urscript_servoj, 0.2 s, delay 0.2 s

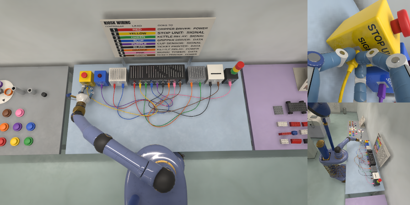R joints -60 86 -11 44 99 -48 5, 638 499 55, 93 -3 -37, 14 -89 44, 6, tips 0 -14 144, 3 1 140, -12 10 145. Torso joints 590. Base. Camera 189 39 1264, 26 0 -97, -2 -100 0
servoj([-1.0478, 1.4938, -0.1950, 0.7634, 1.7323, -0.8300, 0.0786])
rq_move(244)
set_thumb([0.000, -0.014, 0.144])
set_index([0.003, 0.001, 0.140])
set_middle([-0.012, 0.010, 0.145])
set_torso([0.590])
set_base([0.000, 0.000, 0.0000])

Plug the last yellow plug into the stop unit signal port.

servoj([-1.0870, 1.3936, -0.2063, 0.9183, 1.7091, -0.8277, 0.1422])
rq_move(236)
set_thumb([0.000, -0.018, 0.144])
set_index([0.009, 0.005, 0.142])
set_middle([-0.016, 0.011, 0.145])
